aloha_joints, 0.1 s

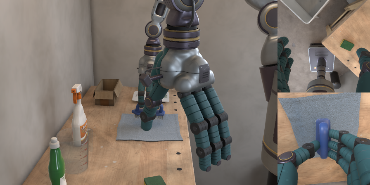R joints 56 21 -4 124 -17 16 -87, 304 -637 127, 6 1 -100, 75 66 5, 21, tips 0 -25 231, 37 24 234, 0 24 234, -37 24 234. L joints -27 50 -11 79 -12 59 116, 752 -40 316, 0 0 -100, 0 -100 0, 202, tips 0 120 232, 37 -117 234, 0 -117 234, -37 -117 234. Torso joints 278. Camera 1315 472 699, -61 -72 -33, -76 65 0
[-0.467, 0.871, -0.190, 1.377, -0.215, 1.031, 2.029, 1.00, 0.000, 0.120, 0.232, 0.037, -0.117, 0.234, 0.000, -0.117, 0.234, -0.037, -0.117, 0.234, 0.985, 0.372, -0.078, 2.166, -0.291, 0.283, -1.522, 0.10, 0.000, -0.025, 0.231, 0.037, 0.024, 0.234, 0.000, 0.024, 0.234, -0.037, 0.024, 0.234, 0.278]

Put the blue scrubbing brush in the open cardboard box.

[-0.467, 0.871, -0.191, 1.377, -0.215, 1.029, 2.030, 1.00, 0.000, 0.120, 0.232, 0.037, -0.117, 0.234, 0.000, -0.117, 0.234, -0.037, -0.117, 0.234, 1.015, 0.305, -0.061, 2.107, -0.230, 0.408, -1.503, 0.03, 0.000, -0.010, 0.225, 0.037, 0.016, 0.231, 0.000, 0.016, 0.231, -0.037, 0.016, 0.231, 0.278]
